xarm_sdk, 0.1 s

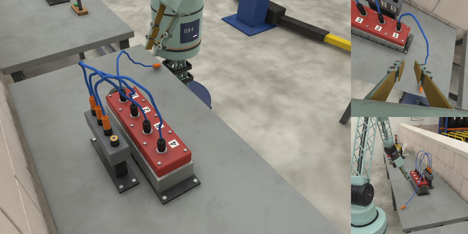R 470 -402 231, -9 -44 -89, -97 -18 18, 36. Camera 1327 -846 798, -61 38 -70, 53 85 0
arm.set_servo_cartesian([469.7, -401.7, 231.1, 168.3, -24.3, -74.8])
arm.set_gripper_position(175)

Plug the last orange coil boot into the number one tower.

arm.set_servo_cartesian([428.0, -387.2, 222.1, 168.1, -15.0, -73.2])
